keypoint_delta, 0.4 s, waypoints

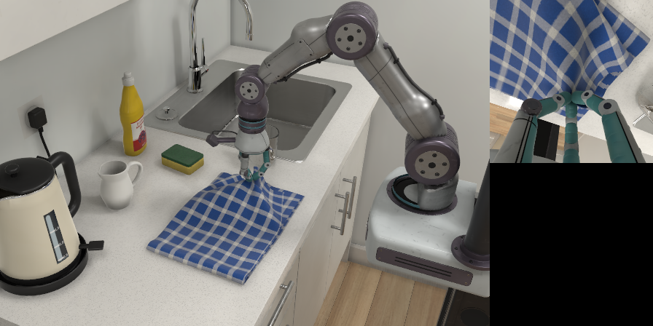R 24 704 1022, 0 100 0, 44 0 90, 1, tips 0 -7 121, 6 4 121, -7 4 121. Camera 781, 1 55 84, 100 -1 0

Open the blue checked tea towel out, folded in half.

R500514502502500504498500496t500506497i490494494m510494494
